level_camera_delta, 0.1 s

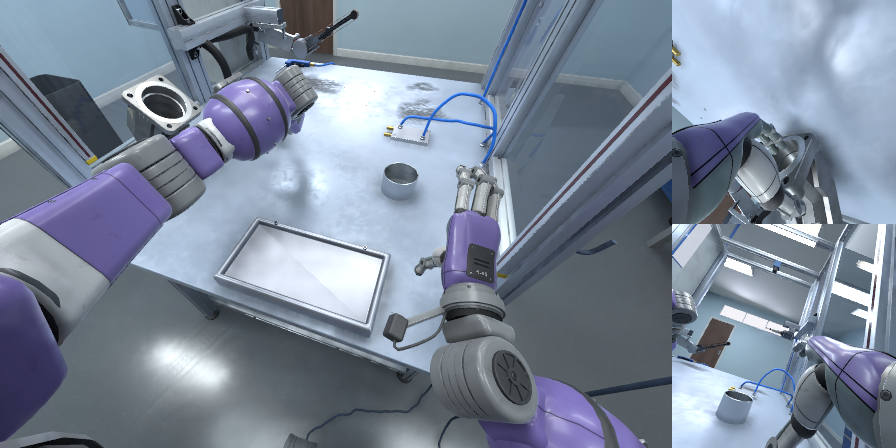R 162 310 264, 2 56 83, 31 -79 53, 96, tips 15 -36 107, 21 130 107, 4 130 108, -13 131 105. L -176 345 648, -78 25 58, -56 -70 -44, 73, tips 15 -2 124, 21 -89 125, 4 -90 125, -12 -90 122. Camera 430, 0 77 64, 100 0 0

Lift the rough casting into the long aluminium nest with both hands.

R500500500t500500501i500500500m500500500r500500500 L498500501500500500496t500498500i500500500m500501500r500500500
